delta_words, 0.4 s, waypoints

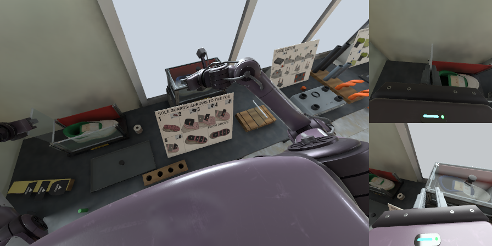R 6 403 478, -54 57 62, 76 1 65, 24. L -686 502 316, -27 64 72, 94 0 35, 3. Base. Camera 1626, 0 85 52, 100 0 0

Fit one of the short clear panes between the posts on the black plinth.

R right 0 L right 1 down 9 tipaway 0 close 3 B500500500
